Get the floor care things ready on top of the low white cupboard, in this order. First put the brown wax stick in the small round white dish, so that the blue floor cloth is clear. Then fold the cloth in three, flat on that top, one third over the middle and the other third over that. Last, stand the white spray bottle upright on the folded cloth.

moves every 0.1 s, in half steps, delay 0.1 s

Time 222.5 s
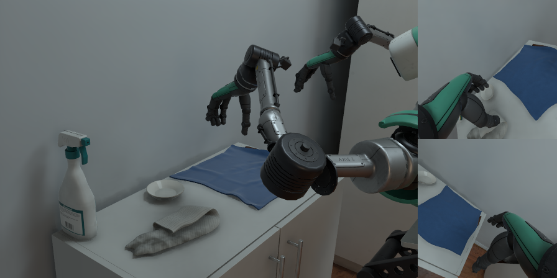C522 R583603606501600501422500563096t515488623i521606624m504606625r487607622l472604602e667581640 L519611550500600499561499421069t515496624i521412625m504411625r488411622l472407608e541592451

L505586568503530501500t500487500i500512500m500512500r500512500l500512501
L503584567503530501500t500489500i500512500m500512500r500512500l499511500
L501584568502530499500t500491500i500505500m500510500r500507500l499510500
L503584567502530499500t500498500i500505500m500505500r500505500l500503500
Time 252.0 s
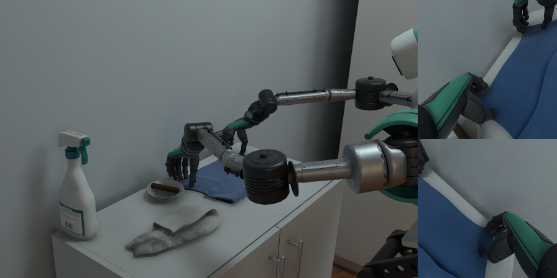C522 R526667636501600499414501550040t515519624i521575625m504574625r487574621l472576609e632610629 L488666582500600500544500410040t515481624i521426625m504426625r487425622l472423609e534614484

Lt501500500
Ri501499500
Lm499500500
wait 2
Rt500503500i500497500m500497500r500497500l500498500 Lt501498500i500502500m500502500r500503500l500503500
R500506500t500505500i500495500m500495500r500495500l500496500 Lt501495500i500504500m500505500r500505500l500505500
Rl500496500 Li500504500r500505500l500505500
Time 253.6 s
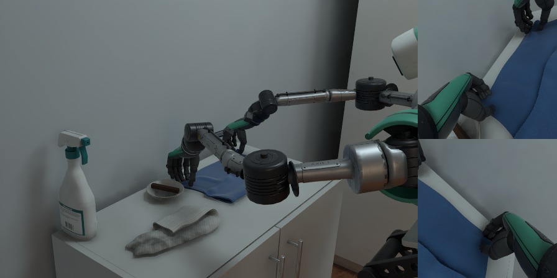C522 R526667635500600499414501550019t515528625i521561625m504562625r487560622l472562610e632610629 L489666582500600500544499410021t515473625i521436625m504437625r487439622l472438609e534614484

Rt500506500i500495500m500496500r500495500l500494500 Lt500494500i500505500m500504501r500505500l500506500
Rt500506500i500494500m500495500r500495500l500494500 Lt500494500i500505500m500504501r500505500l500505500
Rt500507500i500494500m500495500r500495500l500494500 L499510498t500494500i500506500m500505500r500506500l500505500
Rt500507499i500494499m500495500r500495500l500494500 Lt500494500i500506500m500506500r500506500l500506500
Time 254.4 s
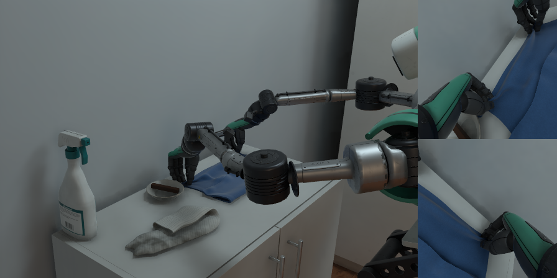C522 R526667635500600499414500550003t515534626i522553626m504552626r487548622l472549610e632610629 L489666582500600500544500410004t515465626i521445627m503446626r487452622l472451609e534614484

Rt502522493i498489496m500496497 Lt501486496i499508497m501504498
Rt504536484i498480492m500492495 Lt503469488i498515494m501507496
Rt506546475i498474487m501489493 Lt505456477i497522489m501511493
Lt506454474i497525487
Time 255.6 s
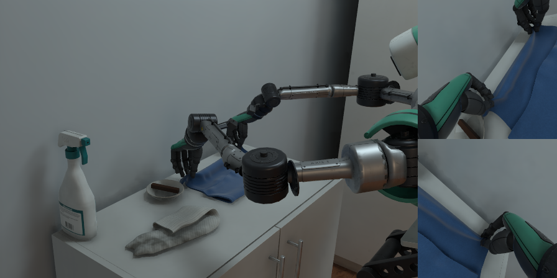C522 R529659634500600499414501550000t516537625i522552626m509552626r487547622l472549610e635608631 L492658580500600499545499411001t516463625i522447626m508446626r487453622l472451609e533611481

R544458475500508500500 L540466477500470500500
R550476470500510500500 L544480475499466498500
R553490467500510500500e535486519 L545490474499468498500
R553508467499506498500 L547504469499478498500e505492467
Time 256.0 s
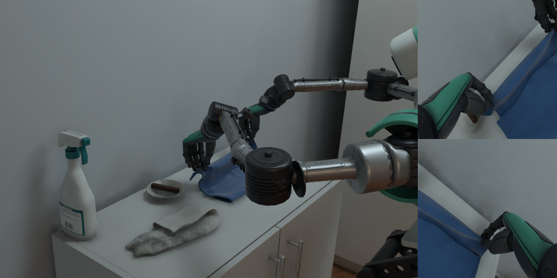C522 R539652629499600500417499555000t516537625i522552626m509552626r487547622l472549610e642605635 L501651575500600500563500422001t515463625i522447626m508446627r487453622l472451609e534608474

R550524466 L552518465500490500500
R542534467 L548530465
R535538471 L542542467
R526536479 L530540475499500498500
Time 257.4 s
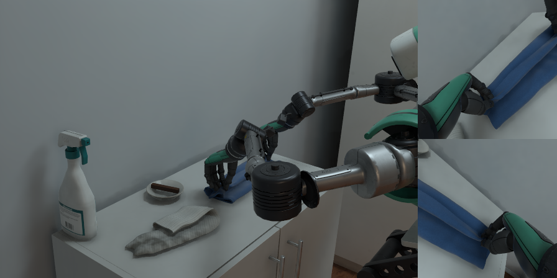C522 R552662619500600500418500557001t515537625i521553626m505553625r487550622l472552610e651608639 L515662565500600500569500427002t515462625i522446626m507444627r487450622l472448610e536610462

Rt501478500i500521499m499520500r501518499l501513499 Lt500523500i499479499m498484499r501482499
Rt500486501i500512500m500509500l502507499 Lt500515500i500489499r501491499l502492499
Rt500496500i500503500m500503500l501506499 Lt500504500i500497500m499495500r501495499
Ri500499500
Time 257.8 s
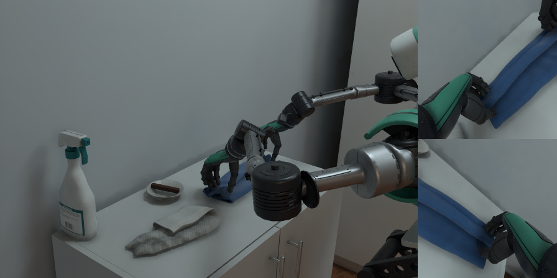C522 R552662619500600500418500557042t515519624i521575625m504575625r487575622l472573610e651608639 L515662565500600500569500427041t515481624i521425625m504427625r487426622l472425610e536610462

hold
Li500501500
hold
hold
R511500495 L508500494
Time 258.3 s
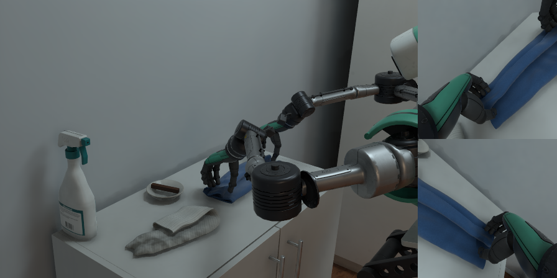C522 R552662619500600500418500557041t515519624i521575625m504575625r488575621l472577609e651608639 L515662565500600500569500427040t515481625i521425626m504425625r488425621l473423610e536610462

R519502489 L518502487
R524502485 L523502483
R524502485 L523502483
R524500485 L521500484
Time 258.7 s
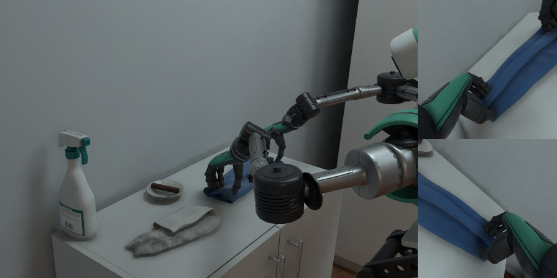C522 R555662617500600500418500557041t515519624i521575625m504575625r488575621l472577609e653608640 L518662563500600500569500428040t515481625i521426626m504425625r488425621l473423610e537610460

R524500485 L522500485
R524498485 L522498485
R522498485 L522498485
R522498485e508492503 L522496485
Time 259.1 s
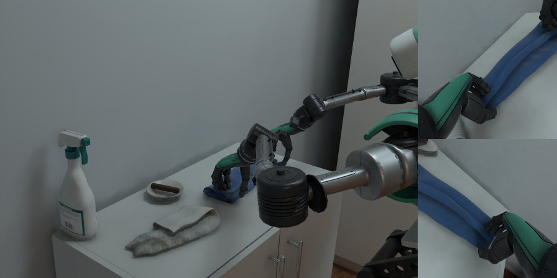C522 R560662614500600500418500557041t515519624i521575625m504575625r488575621l472577609e656608640 L523662560500600500569500427040t515481625i521426626m504425625r488425621l473423610e538610456

R520498486 L520496486
R514498491 L514498491
hold
hold
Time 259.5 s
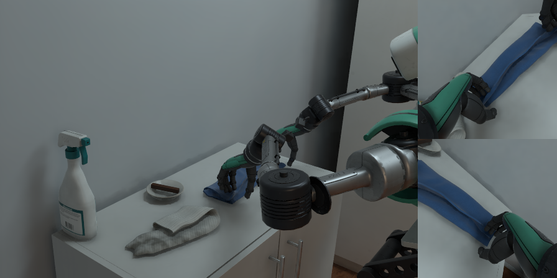C522 R563662611500600500418500557041t515519624i521575625m504575625r488575621l472577609e658607641 L526662557500600500569500428040t515481625i521426626m504425625r488425621l473423610e539610454

R500500500
hold
R503498497 L501498497
R512498492 L510496493
R523494487 L518492487
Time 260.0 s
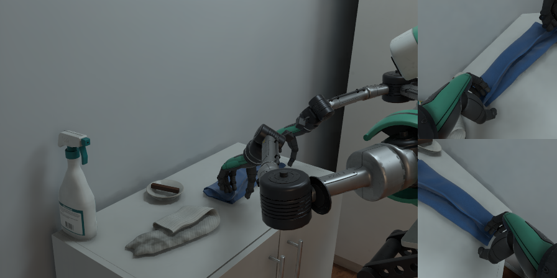C522 R564662611500600500418500557041t515519624i521575625m504575625r488575621l472577609e658607641 L526662557500600500569500428040t515481625i521426626m504425625r488425621l473423610e539610453

R531480486 L522480481
R534466488 L519466480
R534456497 L511456482e507476486
R528452503 L504452485
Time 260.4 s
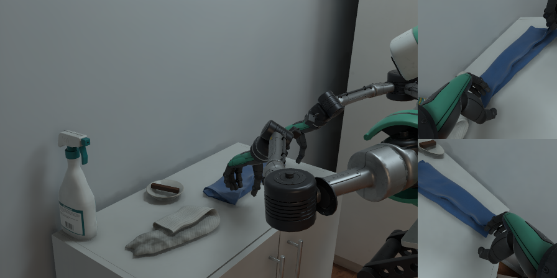C522 R570657608500600500418500557041t515519624i521575625m504575625r488575621l472577609e662606642 L530656553500600500569500428040t515481625i521426626m504425625r488425621l473423610e541608450

R522456505 L501456488
R517464503 L501466493
R510480502 L498480496
L499492498
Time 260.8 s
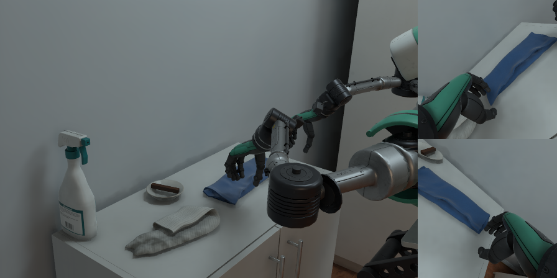C522 R575648609500600500418500557041t515519624i521575625m504575625r488575621l472577609e667603643 L531648551500600500569500428040t515481625i521426626m504425625r488425621l473423610e542605448

hold
hold
R506496504 L481482487504490498500t500502500i500498500m500498500r500498500l500497500
R510494508 L461466472507478497500t500508500i500492500m500492500r500492500l500492500
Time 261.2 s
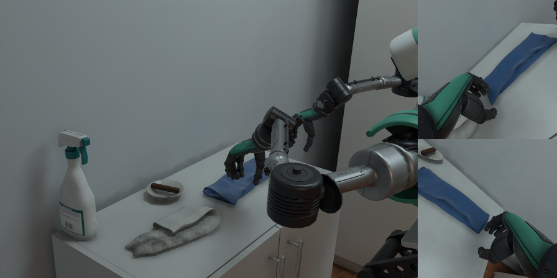C522 R575648609500600500418500557041t515519624i521575625m504575625r488575621l472577609e667603643 L530648551501600500569499428040t515481625i521426626m504425625r488425621l473423610e542604447

R513492509 L447454463511470495500t500513500i500487500m500488500r500487500l500488500
R515492508e518490501 L441450459510466493500i500490500
R516490510 L438446456512464492500
R517490512 L438446456513464494500l500499500
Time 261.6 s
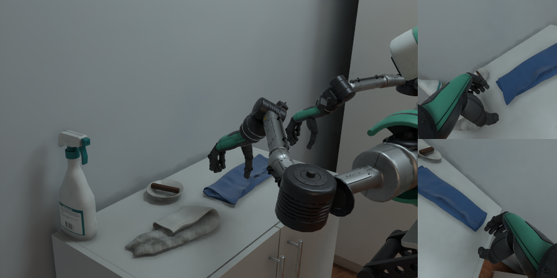C522 R578647612500600500418500557041t515519624i521575625m504575625r488575621l472577609e671602643 L519638543504600508584501446064t515493625i521413626m504414625r488413621l473411609e546602442

R519488513 L440446455511466495500
R521488512 L440446457511466495500
R522488514 L438446456513464494500
R523486516 L436448457513464494500
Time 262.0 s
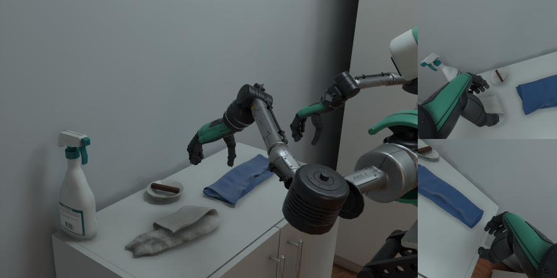C522 R582644614500600500418500557041t515519624i521575625m504575625r488575621l472577609e676601643 L506626534505598519595501469066t515494625i521413626m504413625r488412621l473410609e549601437

R524486518 L434450458512464497500
R525486517 L432452459512466497500
R525486515 L428454459513466500500
R523486516 L423458458512464503500
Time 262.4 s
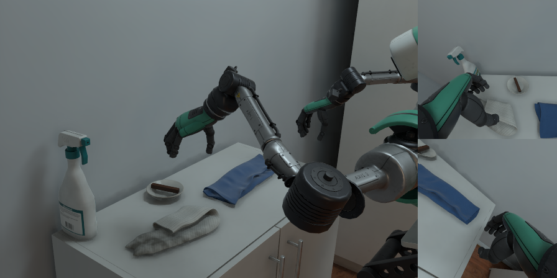C522 R587642618500600500418500557041t515519624i521575625m504575625r488575621l472577609e683600643 L491616525502596529600499495066t515494625i521413626m504413625r488412621l473410609e549600437

R520486515 L422460459513464505500
R520488515 L420462460513464505500
R519488513 L420462460513464505500e487490515
R519490513 L421462462513466505500
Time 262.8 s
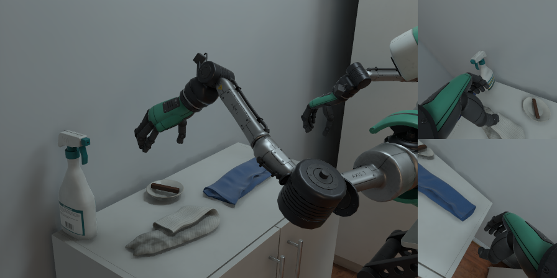C522 R592639621500600500418500557041t515519624i521575625m504575625r488575621l472577609e689600642 L474607517491592538598501521066t515494625i521413626m504413625r488412621l473410609e548599439

R518490511 L420460460511466506500
R518490511 L421464462511464506500
R516490510 L425466466513464505500
R513492509 L429472471513464505500
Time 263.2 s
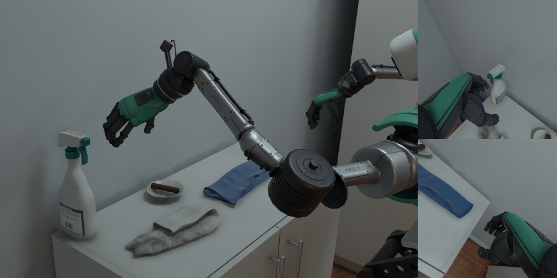C522 R595637623500600500418500557041t515519624i521575625m504575625r488575621l472577609e695599640 L457599509478588542589501545066t515494625i521413626m504413625r488412621l473410609e544597445

R512494508 L427478481511468506500
R512494508 L421484492507474506500
R510492508 L422494508505480506500
R510494508 L427504518504484505500
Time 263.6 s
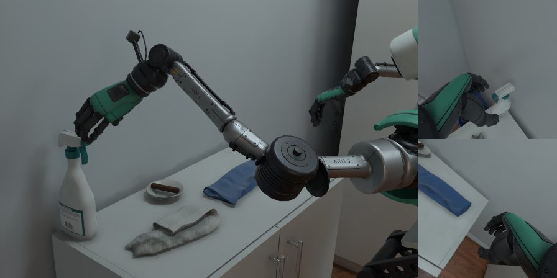C522 R598635625500600500418500557041t515519624i521575625m504575625r488575621l472577609e698599639 L440594505467584543578499563066t515494625i521413626m504413625r488412621l473410609e539595455

R510494507 L441508521503486505500e486486560
R507496506 L457506518503490505500e489484547
R505496502 L476502509
L493500503499498503500
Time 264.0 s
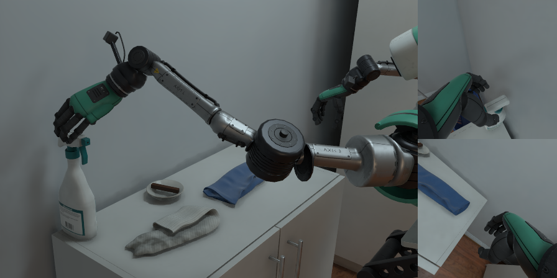C522 R600634627500600500418500557041t515519624i521575625m504575625r488575621l472577609e701599639 L429596509461582542572498569066t515494625i521413626m504413625r488412621l473410609e535592468

hold
hold
L493514508500498500500
L485528516500496500500
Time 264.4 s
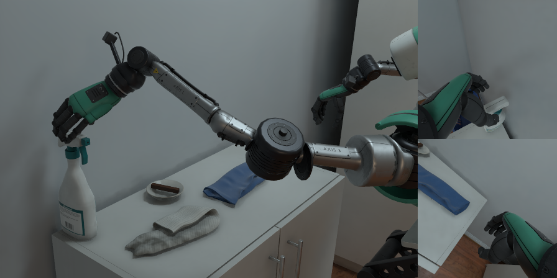C522 R600634626500600500418500557041t515519624i521575625m504575625r488575621l472577609e701599638 L428596509460582541571500570066t515494625i521413626m504413625r488412621l473410609e535592469

L482536519500494500500
L485534516500494500500
L488530517500496500500
L491524513500496500500
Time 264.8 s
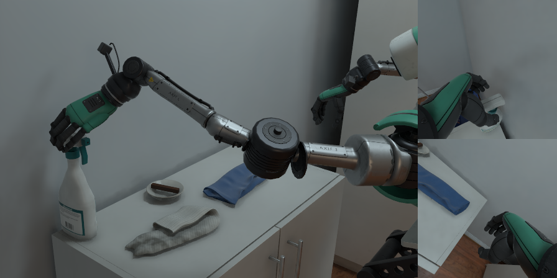C522 R600634627500600500418500557041t515519624i521575625m504575625r488575621l472577609e701599638 L425603512459582540569499573066t515494625i521413626m504413625r488412621l473410609e534593474

L494516507
R500500500
hold
hold
hold
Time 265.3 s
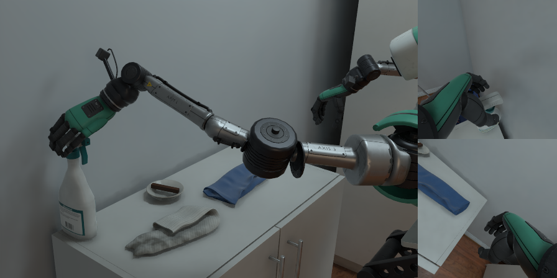C522 R600634626500600500418500557041t515519624i521575625m504575625r488575621l472577609e701599638 L423606514458582539568499573066t515494625i521413626m504413625r488412621l473410609e533594476

hold
Lt500496500i500504500m500505500r500505500l500504500
L500498500
Lt500496500i500504500m500505500r500505500l500504500
Lt500496500i500504500m500505500r500505500l500504500
Lt500496500i500505500m500505500r500505500l500505500
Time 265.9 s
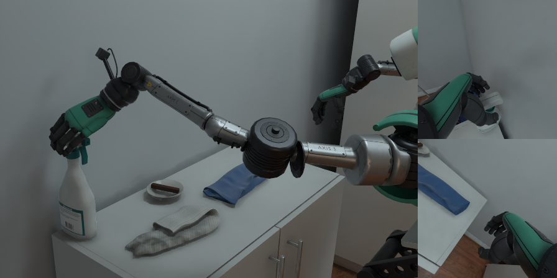C522 R600634626500600500418500557041t515519624i521575625m504575625r488575621l472577609e701599638 L423606514458582539568499573058t515491625i521417626m504418625r488417621l473415609e533594477

Lt500496500i500505500m500505500r500505500
Lt500496500i500505500m500505500r500505500l500504500
Lt500496500i500506500m500505500r500505500l500504500
Lt500496500i500506500m500505500r500505500l500504500
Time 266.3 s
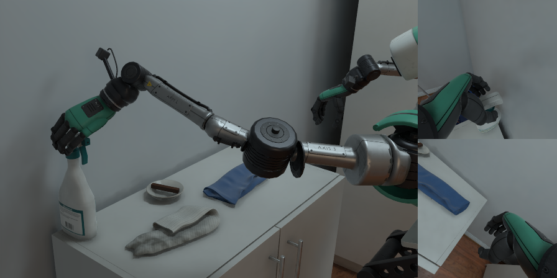C522 R600634626500600500418500557041t515519624i521575625m504575625r488575621l472577609e701599638 L423606514458582539568499573048t515486625i521423626m504424625r488423621l473420609e533594477

Lt500496500i500506500m500505500r500505500l500504500
Lt500495500i500506500m500505500r500505500l500504500
Lt500495500i500506500m500505500r500505500l500504500
Lt500495500i500506500m500505500r500505500l500504500
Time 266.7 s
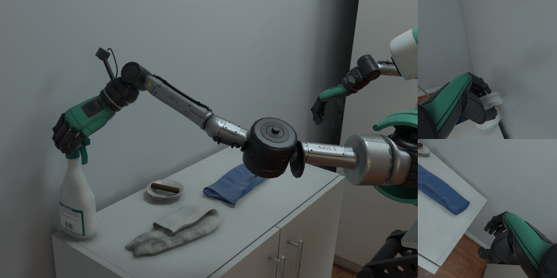C522 R600634626500600500418500557041t515519624i521575625m504575625r488575621l472577609e701599638 L423606514458582539568499573036t515481625i521430626m504431625r488429621l473426609e533594477

Lt500495500i500506500m500505500r499505500l500504500
Lt500495500i500506500m500505500r499505500l500505500
Lt500494500i500506500m500505500r500505500l500505500
Lt500494500i500501500m500505500r500505500l500505500
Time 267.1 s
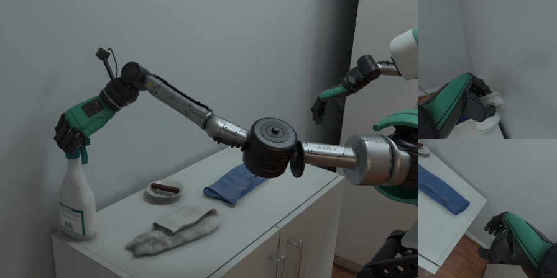C522 R600634626500600500418500557041t515519624i521575625m504575625r488575621l472577609e701599638 L423606514458582539568499573023t515475625i521437626m504437625r487435621l473431609e533594477

Lt500499500m500506500r500505500l500505500
Lt500490497i500508497m500503498r500507500l500509500
Lt502474491i499517494m501506496l500508500
Lt504460482i499523491m501509495r501505498
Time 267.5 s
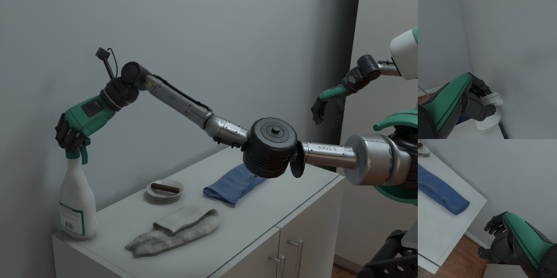C522 R600634626500600500418500557041t515519624i521575625m504575625r488575621l472577609e701599638 L423606514458582539568499573021t515475625i521438626m503440626r487442622l472438609e533594477

Lt505457480i498524490m501511495r501507497
Li497525489l500501500
Lm500512494
Lr501505498l501503499
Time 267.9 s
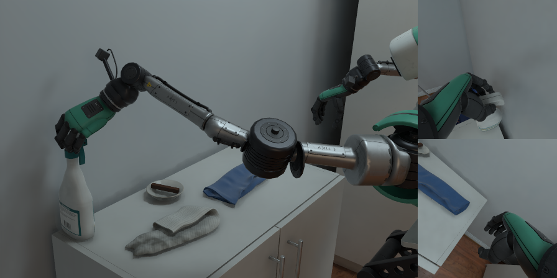C522 R600634626500600500418500557041t515519624i521575625m504575625r488575621l472577609e701599638 L423606514459582539568499573017t517473624i529441626m505439625r487444621l473443610e533594477

Lm500513494
hold
hold
Lt503459480i494526488
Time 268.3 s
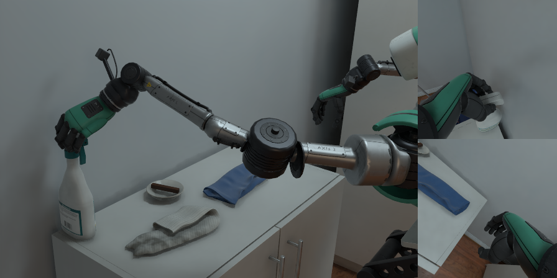C522 R600634626500600500418500557041t515519624i521575625m504575625r488575621l472577609e701599638 L423606514458582539568499573017t517472624i525439626m503439625r487444621l473445609e533594476

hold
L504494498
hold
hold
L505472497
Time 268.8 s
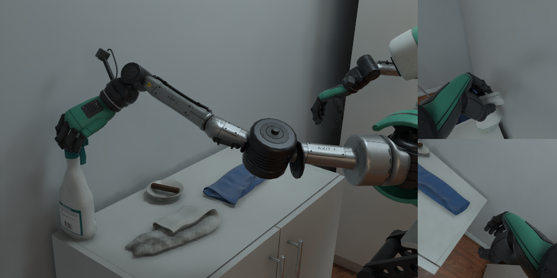C522 R600634626500600500418501557041t515519624i521575625m504575625r488575621l472577609e701599638 L423606514458582539568499573017t517472624i524439626m503439625r487444622l473445609e533594476

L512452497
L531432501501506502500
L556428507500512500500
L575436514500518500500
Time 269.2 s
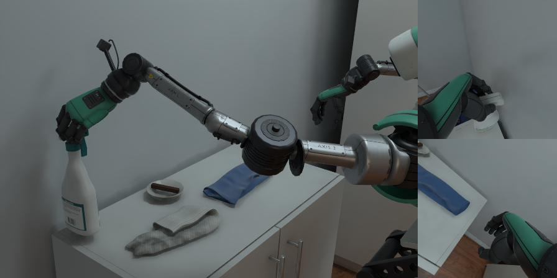C522 R599634627500600500418501557041t515519624i521575625m504575625r488575621l472577609e701599638 L426599514459582540569499572018t516472624i524440626m503439625r487444622l473445609e534592475

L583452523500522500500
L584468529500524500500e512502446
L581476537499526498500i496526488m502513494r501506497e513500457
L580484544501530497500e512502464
